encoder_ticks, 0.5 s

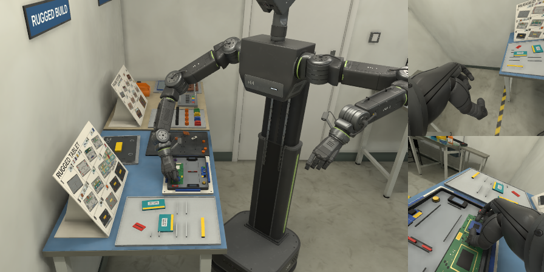R joints 47 44 -90 69 127 -30 -51, 464 -177 22, -28 28 -92, 71 71 0, 9, tips 15 23 91, 15 53 92, 6 37 56, -8 35 50, -18 34 45. L joints 76 104 -91 124 86 -36 27, 400 374 307, 0 -31 -95, -100 0 0, 30, tips 13 -10 91, 13 -69 92, 5 -37 62, -8 -33 56, -18 -32 49. Torso joints 870. Base. Camera 1325 710 875, -67 -58 -46, -66 75 3
2588,2548,1024,2838,3492,1705,1473,9,15,23,91,15,53,92,6,37,56,-8,35,50,-18,34,45,2917,3230,1017,3464,3025,1638,2350,30,13,-10,91,13,-69,92,5,-37,62,-8,-33,56,-18,-32,49,870,0,0,2048

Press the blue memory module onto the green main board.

2570,2528,1040,2804,3499,1696,1448,0,14,26,90,15,48,90,6,37,56,-8,35,51,-17,34,45,2917,3229,1017,3464,3025,1638,2350,30,14,-10,91,13,-69,92,5,-37,62,-8,-33,56,-18,-32,49,870,0,0,2048
